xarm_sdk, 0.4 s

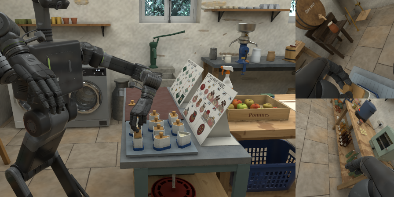R 371 -362 362, 0 0 -100, 100 0 0, 96, tips 15 -12 123, 21 106 124, 4 106 125, -13 107 122, -28 104 102. L 409 81 112, 0 -1 -100, 6 100 -1, 10, tips 15 -35 124, 24 -59 125, 6 -59 124, -10 -42 56, -22 -42 51. Base. Camera 902 -796 587, -43 85 -32, 89 45 0
right.set_servo_cartesian([371.0, -361.6, 361.6, -179.9, 0.0, 90.0])
right.set_gripper_position(850)
right.move_thumb(15.0, -12.0, 123.1)
right.move_index(21.1, 105.7, 124.2)
right.move_middle(4.0, 106.3, 125.3)
right.move_ring(-12.5, 106.7, 121.6)
right.move_little(-28.2, 104.4, 102.2)
left.set_servo_cartesian([409.4, 80.9, 111.8, -179.4, 0.1, 176.7])
left.set_gripper_position(85)
left.move_thumb(15.2, -34.7, 123.6)
left.move_index(24.2, -59.0, 124.8)
left.move_middle(6.3, -59.5, 124.5)
left.move_ring(-9.7, -42.1, 55.9)
left.move_little(-21.9, -41.7, 51.3)
base.move(0.0, 0.0, 0.0)

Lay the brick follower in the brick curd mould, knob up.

right.set_servo_cartesian([371.0, -361.4, 361.7, -179.9, 0.0, 90.0])
left.set_servo_cartesian([409.0, 84.2, 111.2, -179.4, 0.1, 176.7])
left.set_gripper_position(0)
left.move_thumb(16.1, -46.5, 119.8)
left.move_index(22.7, -52.3, 122.6)
left.move_middle(6.1, -54.1, 122.2)
left.move_ring(-9.8, -42.3, 55.6)
left.move_little(-21.3, -40.9, 52.1)
base.move(0.0, -0.1, 0.0)
